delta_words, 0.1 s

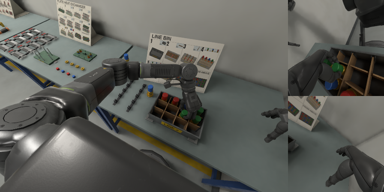R 494 451 157, 0 100 0, 46 0 89, 96, tips 15 -12 123, 21 106 124, 4 106 125, -13 107 122, -28 104 102. L 209 544 260, 0 100 -2, -37 2 93, 24, tips 15 -28 124, 23 -67 125, 6 -67 125, -10 -43 56, -22 -42 51. Base. Head 28 56. Camera 1476, 0 83 56, 100 0 0

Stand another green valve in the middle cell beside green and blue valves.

R right 0 tipaway 0 L right 2 down 1 near 1 close 13t500501500r500500500l500500500 B500500500
